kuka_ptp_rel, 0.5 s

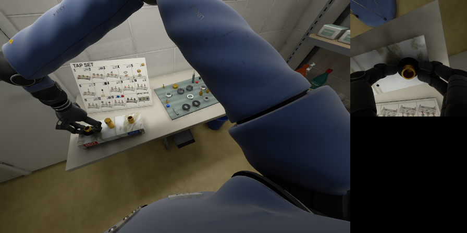R joints 114 -11 -110 98 -63 19 127, 580 305 73, 2 -1 -100, 30 95 0, 44, tips 0 -35 159, 15 31 160, -15 32 160. Torso joints 581. Base. Camera 130 -22 592, 62 -18 -77, -28 -96 0

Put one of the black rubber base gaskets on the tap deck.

PTP_REL {A1 -0.48, A2 -0.09, A3 -0.30, A4 -0.06, A5 0.13, A6 -0.48, A7 -0.04}
GRIP(29.6)
SET_thumb({thumb_x 0.0, thumb_y -2.9, thumb_z 2.0})
SET_index({index_x 0.0, index_y 2.9, index_z 1.2})
SET_middle({middle_x 0.0, middle_y 2.9, middle_z 1.8})
